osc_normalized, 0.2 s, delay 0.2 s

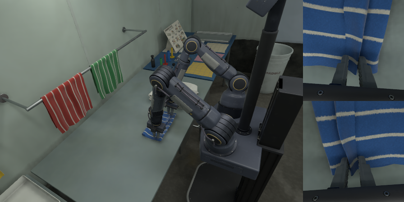R 459 -103 847, 10 0 -100, 100 0 10, 16. L 454 130 844, 10 1 -99, -99 0 -10, 16. Base. Camera -3 812 1772, 44 -66 -61, -87 -48 -11

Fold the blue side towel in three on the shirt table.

[-0.002, 0.002, 0.001, 0.001, 0.009, 0.000, 0.70, 0.000, 0.000, 0.000, -0.007, 0.005, 0.000, 0.70, 0.000, 0.000, 0.000]
